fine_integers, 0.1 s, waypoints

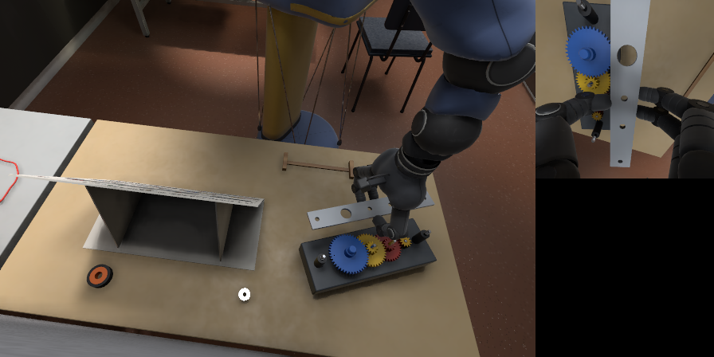R 517 -711 956, -1 0 -100, -75 66 1, 33, tips 0 -29 158, 15 26 160, -15 26 160. Base. Camera 465 -1059 1472, -29 45 -85, 80 59 4
51668,-71105,95622,12998,-28540,-74,3264,0,-2912,15804,1517,2592,16009,-1517,2612,15954,0,0,0

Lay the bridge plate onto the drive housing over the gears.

54095,-73052,95397,13145,-28531,7,1800,0,-2047,15444,1517,1833,15691,-1517,1894,15695,-9,-3,12
